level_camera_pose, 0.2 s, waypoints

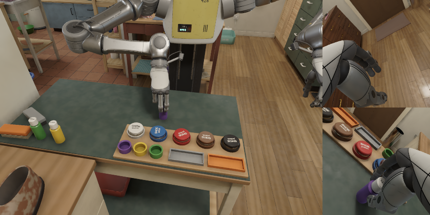R 9 511 645, 0 100 -2, -1 -2 -100, 26, tips 15 30 134, 25 73 135, 6 72 135, -11 45 62. L 553 454 615, 0 100 0, -6 0 100, 42, tips 14 -21 135, 25 -80 135, 7 -80 135, -12 -81 131. Base. Camera 1376, 0 63 78, 100 0 0
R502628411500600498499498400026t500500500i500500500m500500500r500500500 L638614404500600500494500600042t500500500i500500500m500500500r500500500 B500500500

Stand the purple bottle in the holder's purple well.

R502625411500600498499498400012t500517495i499491498m500492498r500501499 L638614404500600500494500600043i500501500r500499500
